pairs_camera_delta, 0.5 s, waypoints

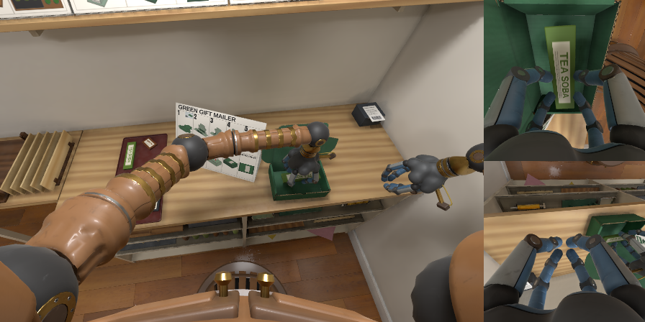R 569 81 811, -28 32 91, -74 -67 1, 18, tips 0 -19 179, 18 0 178, 0 19 178, -19 0 179. L 243 67 937, -1 55 83, 77 54 -35, 54, tips 0 37 177, 39 -5 177, 5 -36 176, -36 4 176. Base. Head 1 57. Camera 923, 0 -54 -84

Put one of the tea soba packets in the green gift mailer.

R: position x=-1 y=+0 z=-1 rotation rx=+0.1 ry=+0.0 rz=+0.0 grip=+1 thumb thumb_x=+0 thumb_y=+0 thumb_z=+0 index index_x=+0 index_y=+0 index_z=+0 middle middle_x=+0 middle_y=+0 middle_z=+0 ring ring_x=+0 ring_y=-1 ring_z=+0 | L: position x=+14 y=+31 z=+67 rotation rx=+1.0 ry=+1.0 rz=-0.3 grip=-15 thumb thumb_x=+2 thumb_y=-17 thumb_z=-8 index index_x=-27 index_y=+21 index_z=-14 middle middle_x=-21 middle_y=+23 middle_z=-13 ring ring_x=+22 ring_y=-21 ring_z=-11 | base forward=+0 left=+0 turn_left=+0.0
